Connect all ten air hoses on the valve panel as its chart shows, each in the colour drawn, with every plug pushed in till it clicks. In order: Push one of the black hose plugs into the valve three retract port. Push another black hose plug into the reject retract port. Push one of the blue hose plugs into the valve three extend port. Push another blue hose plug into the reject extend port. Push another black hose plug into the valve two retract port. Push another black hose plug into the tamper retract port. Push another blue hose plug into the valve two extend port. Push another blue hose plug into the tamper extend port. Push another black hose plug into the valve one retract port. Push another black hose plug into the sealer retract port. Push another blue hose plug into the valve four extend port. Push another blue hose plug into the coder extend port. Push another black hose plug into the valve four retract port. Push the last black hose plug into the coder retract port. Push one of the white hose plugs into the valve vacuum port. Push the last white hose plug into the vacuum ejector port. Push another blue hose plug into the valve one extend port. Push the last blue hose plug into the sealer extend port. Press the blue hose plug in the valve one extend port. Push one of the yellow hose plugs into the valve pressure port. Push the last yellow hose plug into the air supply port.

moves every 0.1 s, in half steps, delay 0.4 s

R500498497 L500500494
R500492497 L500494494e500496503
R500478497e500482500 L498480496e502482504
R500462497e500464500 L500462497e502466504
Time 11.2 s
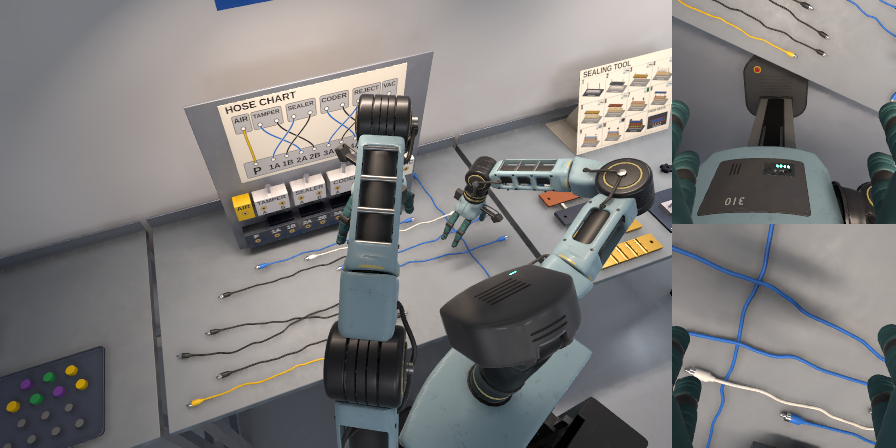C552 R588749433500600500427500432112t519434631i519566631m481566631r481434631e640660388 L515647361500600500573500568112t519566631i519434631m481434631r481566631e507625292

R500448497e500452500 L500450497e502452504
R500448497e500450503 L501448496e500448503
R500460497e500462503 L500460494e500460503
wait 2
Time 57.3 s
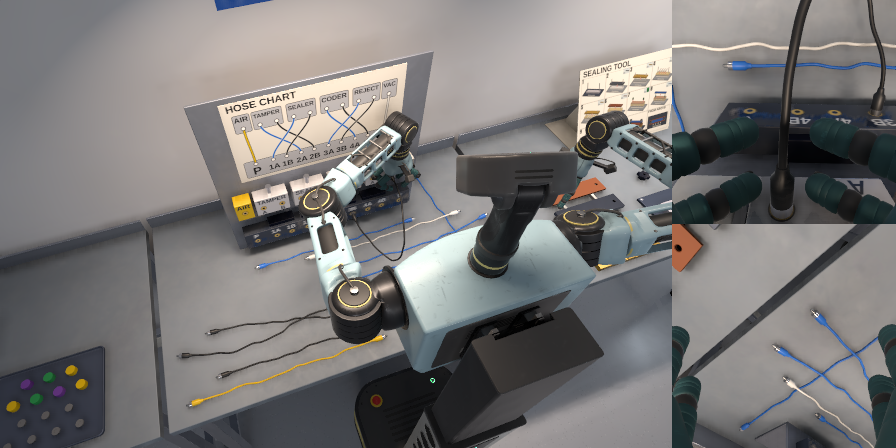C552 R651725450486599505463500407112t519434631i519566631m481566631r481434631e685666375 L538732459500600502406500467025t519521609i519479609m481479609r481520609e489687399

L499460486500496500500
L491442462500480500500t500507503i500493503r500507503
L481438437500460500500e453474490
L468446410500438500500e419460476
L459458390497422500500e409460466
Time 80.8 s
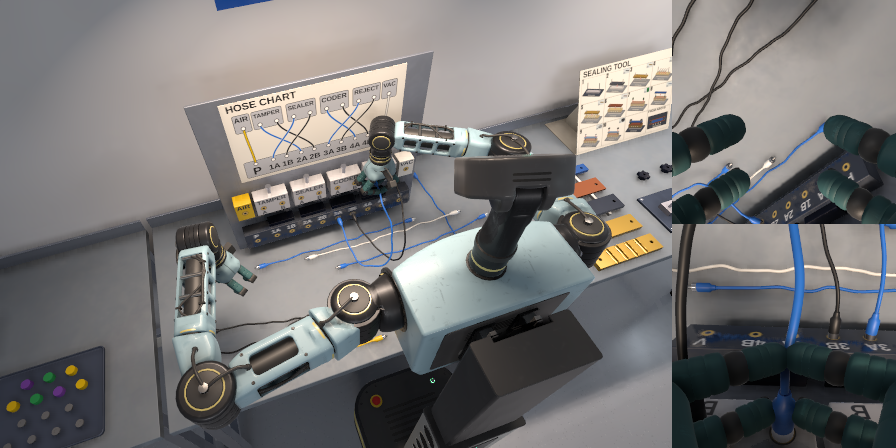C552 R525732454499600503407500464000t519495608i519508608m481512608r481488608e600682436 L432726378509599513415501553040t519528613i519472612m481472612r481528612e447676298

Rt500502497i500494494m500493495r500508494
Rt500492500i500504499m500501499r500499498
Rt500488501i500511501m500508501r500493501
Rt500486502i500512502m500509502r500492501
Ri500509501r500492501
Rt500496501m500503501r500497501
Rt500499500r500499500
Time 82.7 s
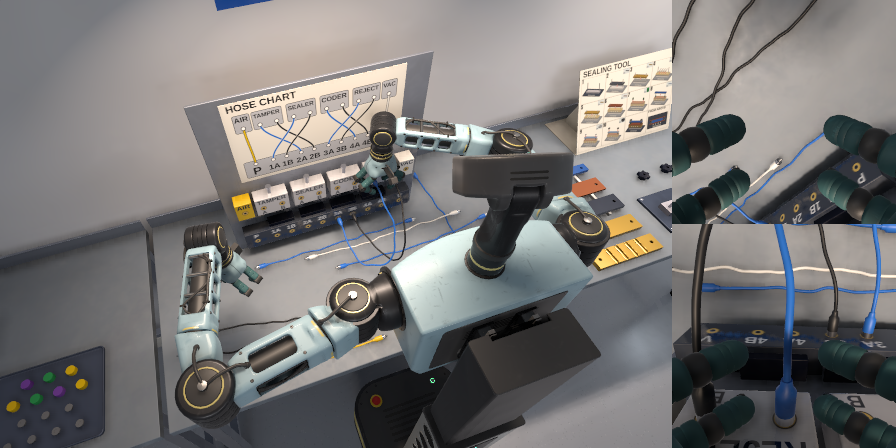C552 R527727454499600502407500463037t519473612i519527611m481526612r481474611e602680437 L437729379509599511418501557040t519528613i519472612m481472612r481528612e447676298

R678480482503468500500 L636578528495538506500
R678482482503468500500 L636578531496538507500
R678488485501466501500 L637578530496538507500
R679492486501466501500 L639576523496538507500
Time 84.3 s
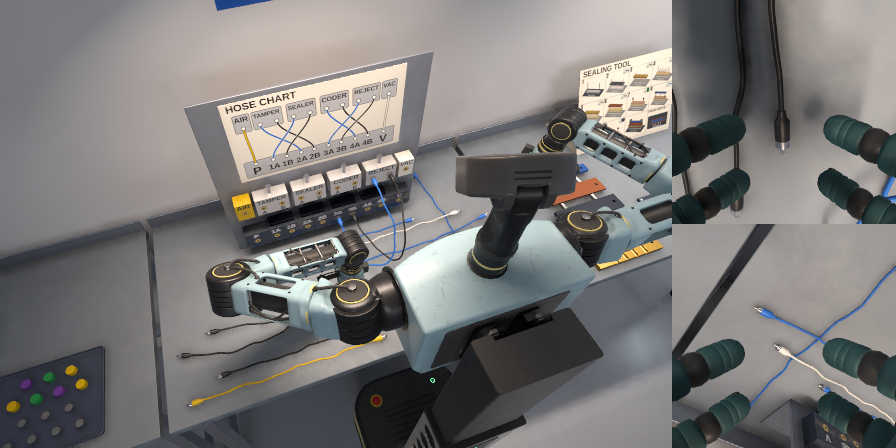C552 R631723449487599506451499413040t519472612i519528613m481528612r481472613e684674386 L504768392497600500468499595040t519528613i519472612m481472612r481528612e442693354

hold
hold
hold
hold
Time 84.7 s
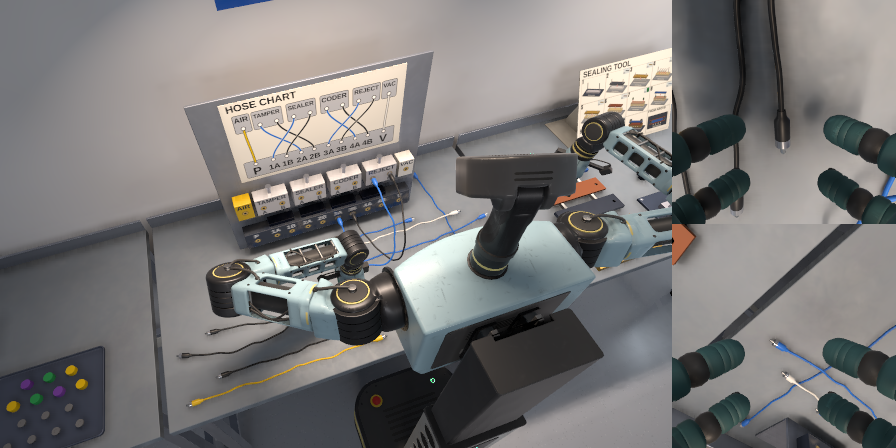C552 R649726450485599506462500408040t519472612i519528613m481528612r481472613e686673375 L504768392498600500468499595040t519528613i519472612m481472612r481528612e442693354

hold
R497498497 L497500497
hold
hold
R497498497
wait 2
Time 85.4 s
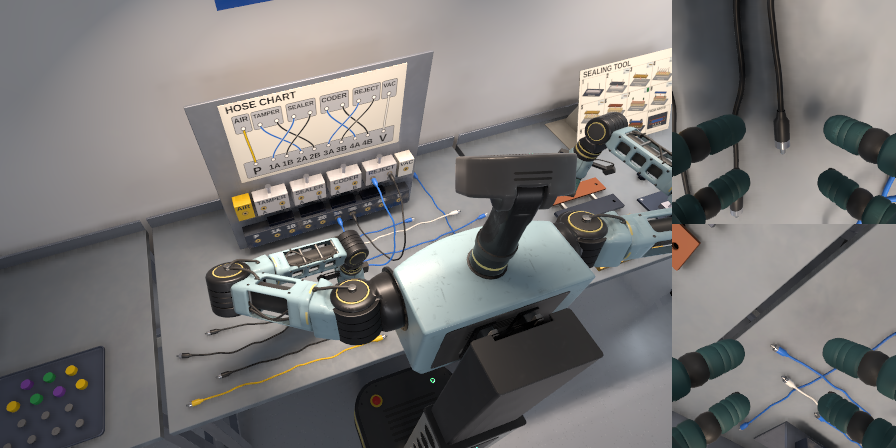C552 R651726449486599505463500407040t519472612i519528613m481528612r481472613e686672375 L503768392498600500468499595040t519528613i519472612m481472612r481528612e442693354

L496514496500498500500t500493496i500503497m500503497r500493496
L493530496499496499500
L487550496499494499500t500498498r500498498
L487562496499492499500t500498499i500504499m500504499r500497499
L489560498t500499500i500502500m500502500r500499500
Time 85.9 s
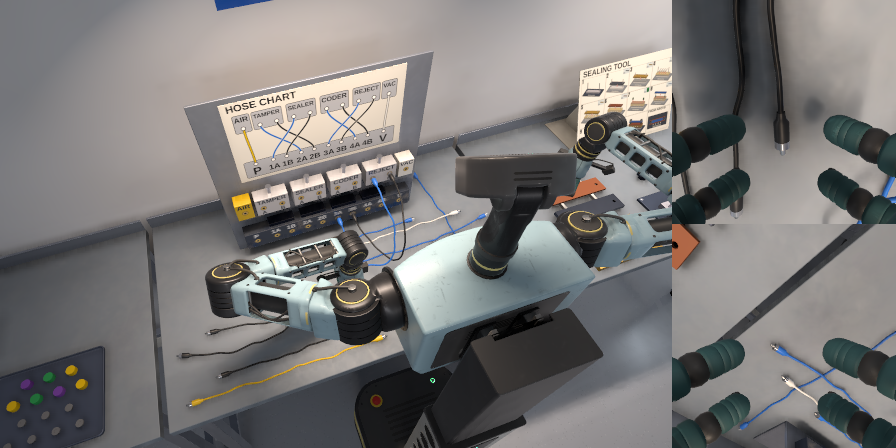C552 R650726450486599505463500407040t519472612i519528613m481528612r481472613e686672375 L503768392498600500468499595040t519528612i519472612m481472612r481528612e442693354

L493552496t500496498i500504498m500504498r500495497
L496542496t500499500i500501500m500501500r500499500
L498534496t500497498i500506497m500506497r500495497
L500524497t500501501i500501500m500501500r500501501
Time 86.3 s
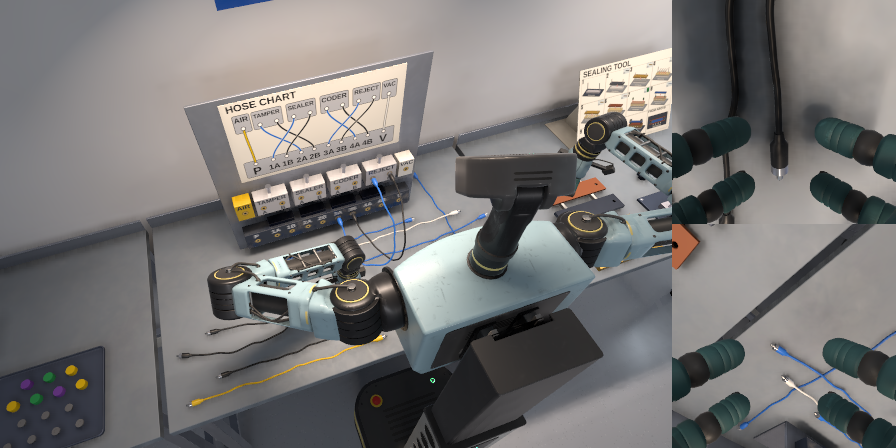C552 R650726449486599505463500407040t519472612i519528613m481528612r481472613e686672375 L502776392498600499465501594030t519523609i519476609m481476609r481523609e442695353

Lr500501501
Lt500501501
Lt500501501i500499501m500498502
R499498499 Lr500503502
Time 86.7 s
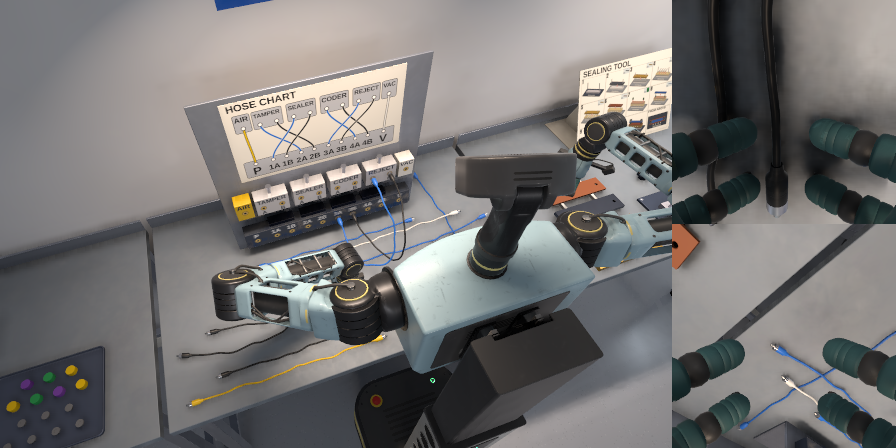C552 R650726449486599505463500407040t519472612i519528613m481528612r481472613e686672375 L501783392498600499464501593024t519520608i519480608m481480608r481519608e443698354

hold
Lt500496501i500504501m500503502r500497502
L499504499
Lt500496500i500504500m500504501r500496501
Lt500495500i500505500m500504501r500496501
Lt500495500i500505500m500504501r500496501
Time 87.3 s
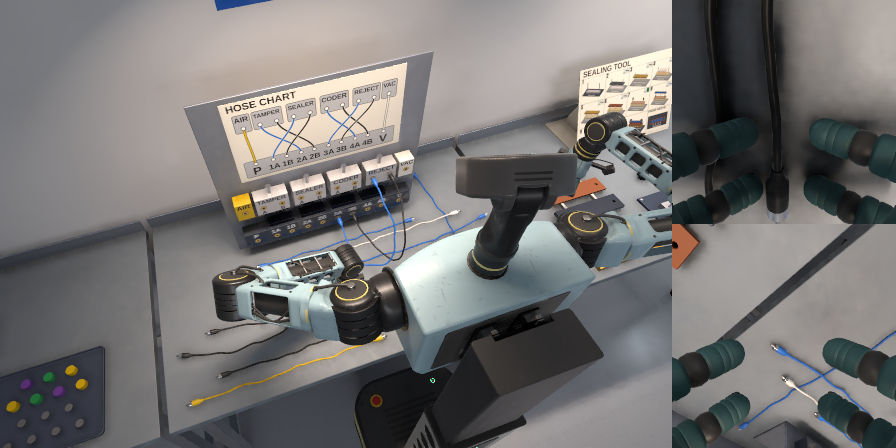C552 R650726449486599505463500407040t519472612i519528613m481528612r481472613e686672375 L501783391498600499464500593024t519520608i519479608m481480608r481519608e443698354

Lm500504501r500496501
Lt500496500i500504500m500499501r500501501
Lt500496500i500504500
Lt500496500i500504500
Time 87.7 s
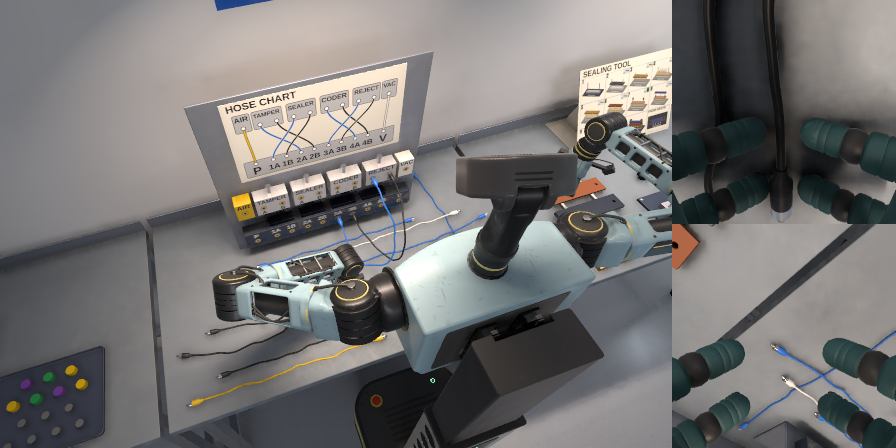C552 R650726449486599505463500407040t519472612i519528613m481528612r481472613e686673375 L501783392498600499464500593016t519516609i519483609m481484608r481516608e443698354

Lt500496501i500504501
Lt500496501i500504501
Lt500495500i500505500
Lt500498498i500503498m500503499r500497499
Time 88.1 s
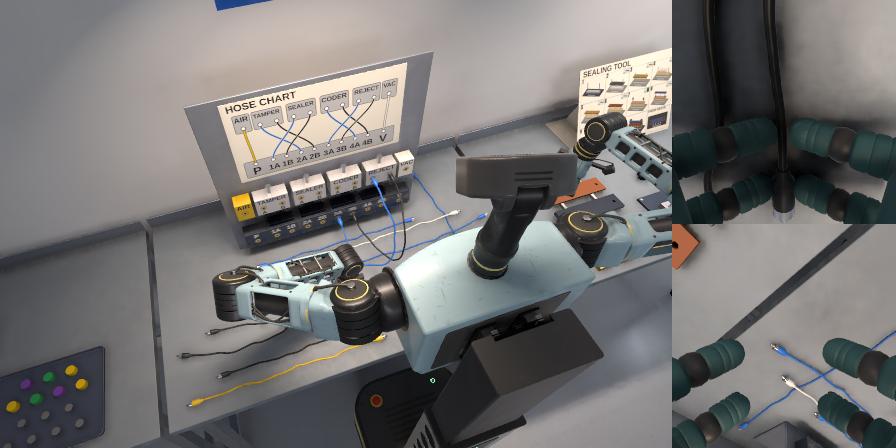C552 R650726450486599505463500407040t519472612i519528613m481528612r481472613e686673375 L501784392499600499464500593004t519510608i519489608m481486608r481513608e443698354

Lt500495496i500508494m500509496r500492496
Lt500492493i500513490m500513492r500487492
Li500513490m500512492r500488492
hold
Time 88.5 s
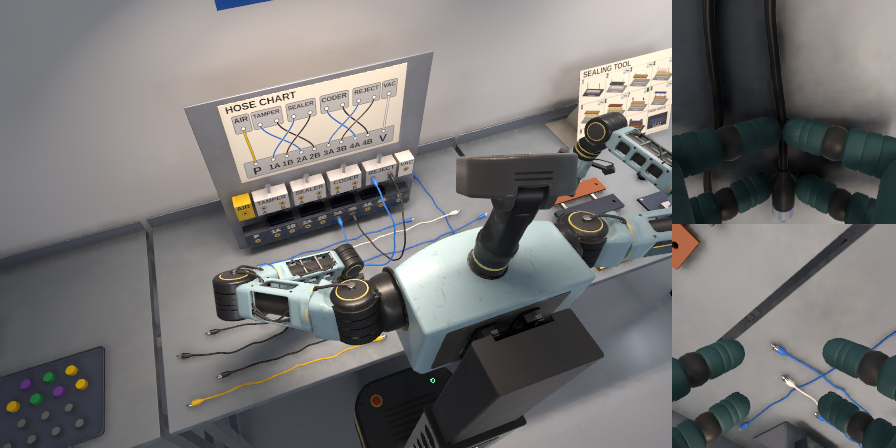C552 R650726450486599505463500407040t519472612i519528613m481528612r481472613e686672375 L501783392498600499464500593000t519507610i519491610m481485608r481514608e443698354

hold
hold
hold
hold
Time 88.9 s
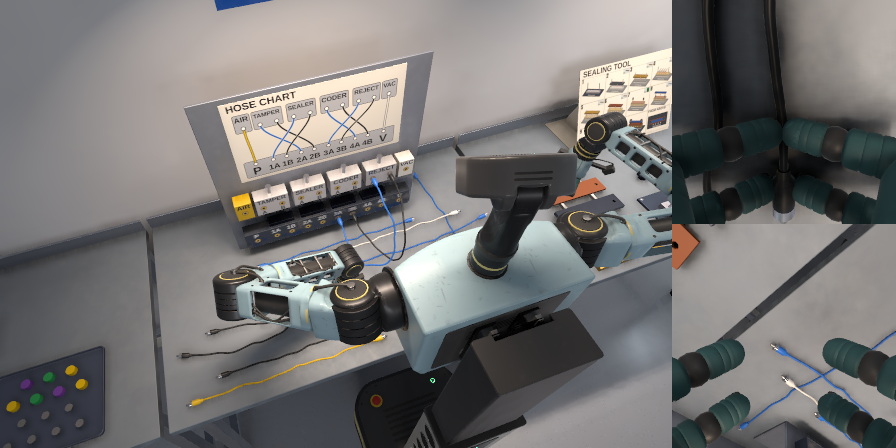C552 R650726450486599505463500407040t519472612i519528613m481528612r481472613e686673375 L501784392498600499464500593000t519506608i519492608m481488607r481512607e443698354

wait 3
L498482496
L497460497500496500500
L489436506497482497500
L477428514491462495500
L462440525485440489500
L453458531484424485500
L447472535482414481500
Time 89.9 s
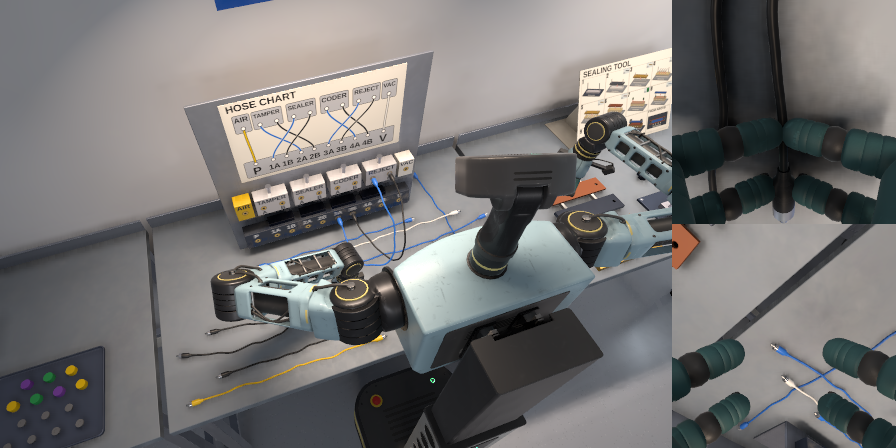C552 R650726450486599505463500407040t519472612i519528613m481528612r481472613e686673375 L501780392498600499463500593000t519507608i519492608m481488607r481512607e443697353

L445478537483410480500
L442480537486408477500e488476465
L442482537490408475500
L444482535493408475500
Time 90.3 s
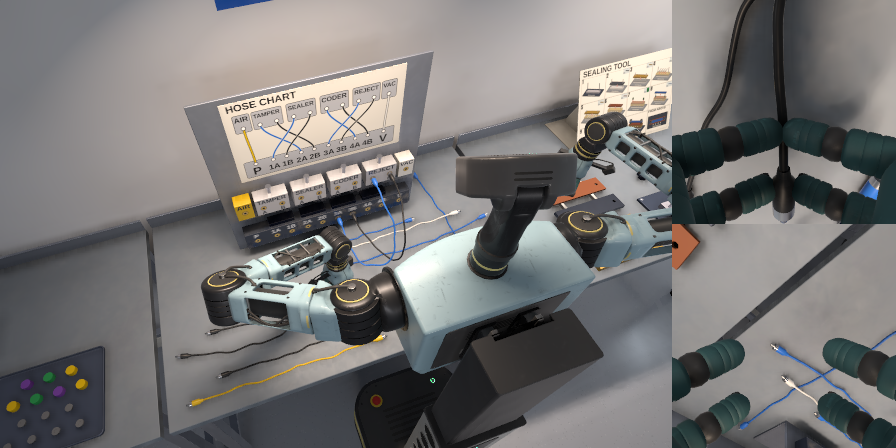C552 R650726450486599505463500407040t519472612i519528613m481528612r481472613e686673375 L496771395505600492436509576000t519506608i519492608m481488607r481512608e440693350

L444482535497408473500
L447482541502408474500t500492494
L455484553503410476500
L480492579505426480500
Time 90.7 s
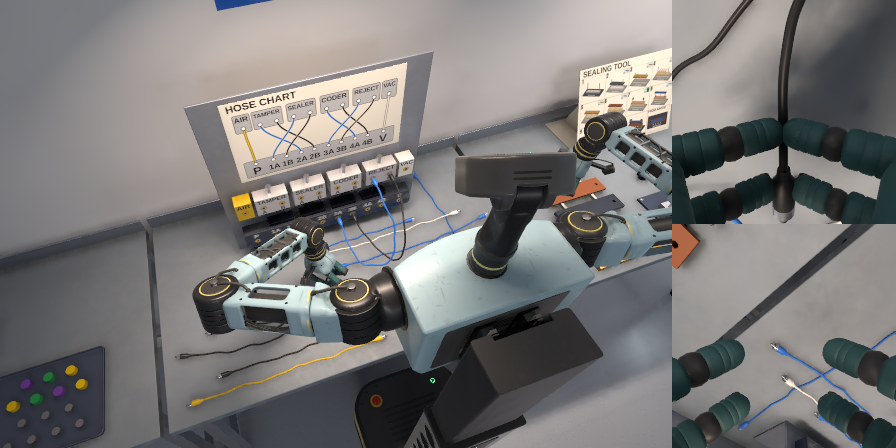C552 R650726450486599505463500407040t519472612i519528613m481528612r481472613e686672375 L487768402522597492409524535000t519506608i519492608m481488607r481512608e439690344

L507500606503444484500
L538506623504466490500
L556508626
L562506604e531522598
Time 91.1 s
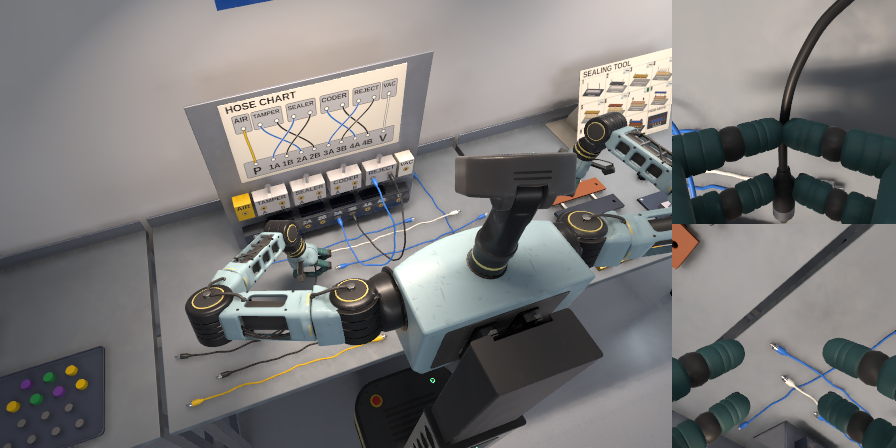C552 R650726449486599505463500407040t519472612i519528613m481528612r481472613e686672375 L479765409536593507408537488000t519506608i519492608m481488607r481512608e438688337

L556502575
L539500540
hold
hold
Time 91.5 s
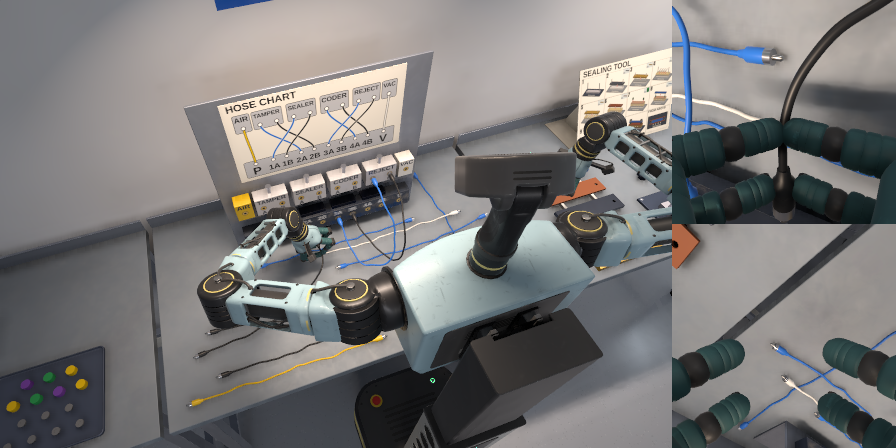C552 R650726450486599505463500407040t519472612i519528613m481528612r481472613e686672375 L484766428540590515414543471000t519506608i519493608m481488607r481512608e440692348

hold
hold
hold
L500498506
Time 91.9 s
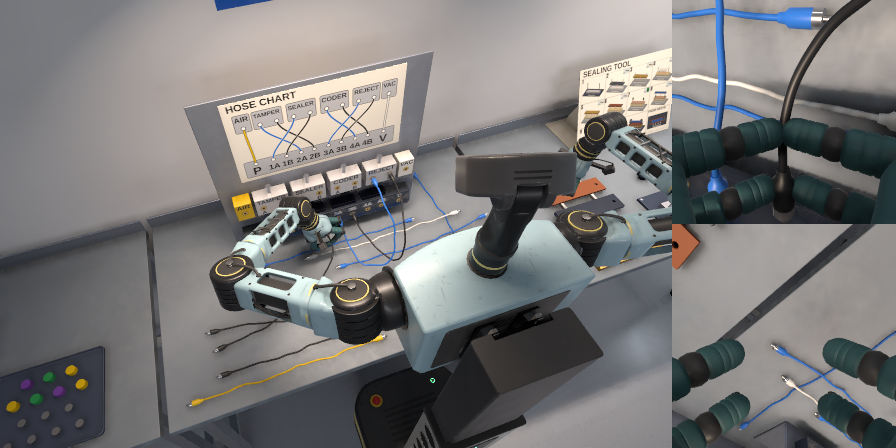C552 R650726450486599505463500407040t519472612i519528613m481528612r481472613e686672375 L490767436540591515414542471000t519506608i519493608m481488607r481512608e443694358

L498496511
L495496517
L493498520
L490498520
L490498520501500501500
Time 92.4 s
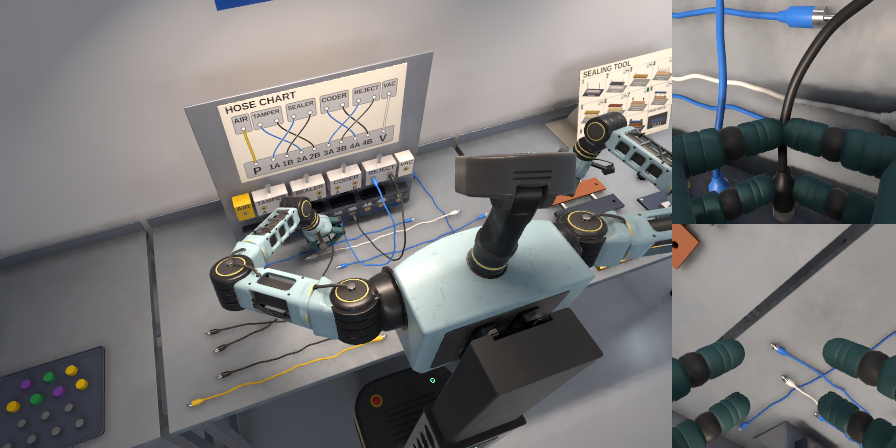C552 R650726450486599505463500407040t519472612i519528613m481528612r481472613e686672375 L490767436539591516414542471000t519506608i519493608m481488607r481512608e444694358

L491498519
L490498520
L491498522
L491500522
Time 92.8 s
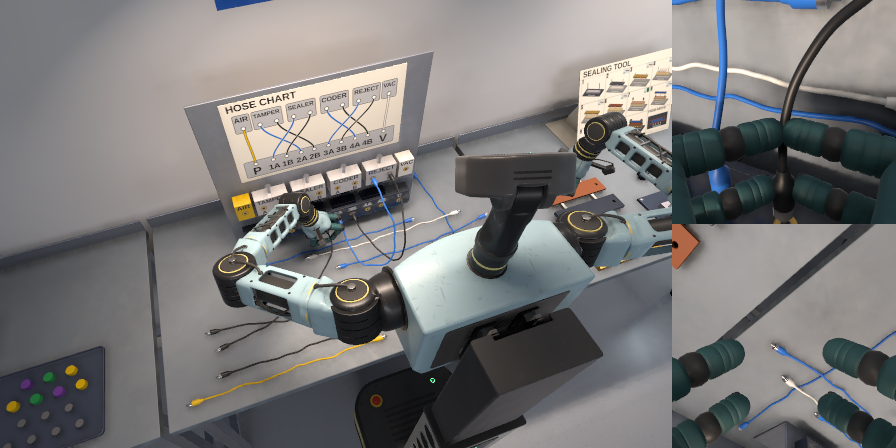C552 R650726450486599505463500407040t519472612i519528613m481528612r481472613e686672375 L489766439540591515414542471000t519506608i519493608m481488607r481512608e445694361

hold
hold
L497500503
L500498497
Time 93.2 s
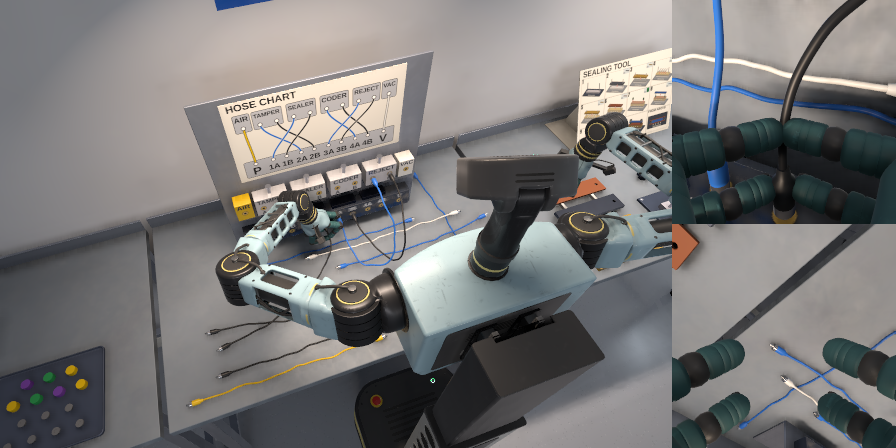C552 R650726449486599506463500407040t519472612i519528613m481528612r481472613e686672375 L489766441539591516414542471000t519506608i519493608m481488607r481512608e446695363

hold
hold
hold
hold
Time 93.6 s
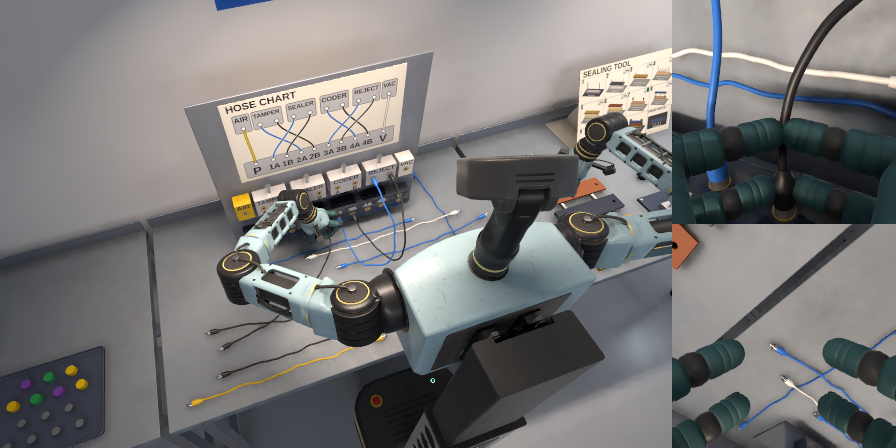C552 R650726449486599506463500407040t519472612i519528613m481528612r481472613e686672375 L488766442539591516414542471000t519506608i519493608m481488607r481512608e446695363

hold
Lt500497496i500506494m500507495r500493494
Lt500507500i500496499m500498500r500501499
Lt500512501i500488501m500492502r500507501
Lt500514502i500487502m500492502r500508502
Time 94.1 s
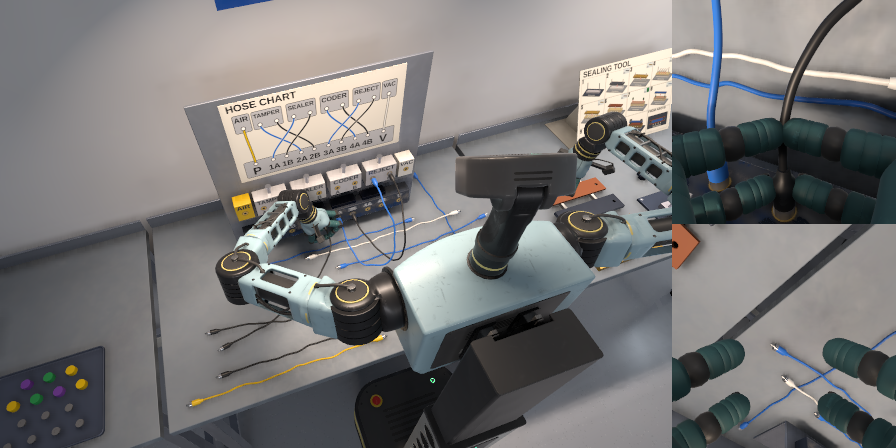C552 R650726449486599505463500407040t519472612i519528613m481528612r481472613e686672375 L488766442539591516414542471000t519506608i519493608m481488607r481512608e446695363

L500500497t500509501m500493502r500508502
Lt500503500m500497501r500503501
Lm500499500
hold
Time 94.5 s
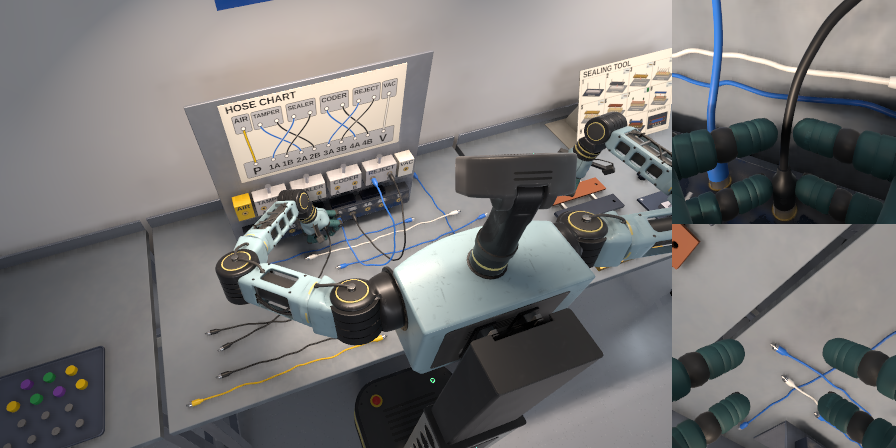C552 R650726450486599505463500407040t519472612i519528613m481528612r481472613e686672375 L488766442539591516414542471012t519515609i519486608m481484608r481516608e446695363

hold
hold
L493484493t500505500i500495500m500495500r500505500
L485468484500498500500t500508503i500492503m500492503r500508503
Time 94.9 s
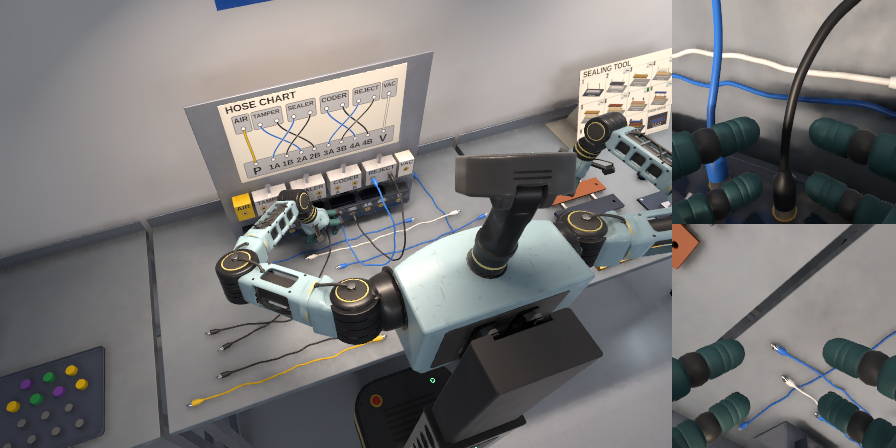C552 R650726450486599505463500407040t519472612i519528613m481528612r481472613e686672375 L488766442539591516414542471024t519520609i519480609m481480609r481521609e446695362

L467458462499486501500
L447460439497472506500t500504503m500495503
L429476412493452510500
L415494391491438513500
L406508377485426514500
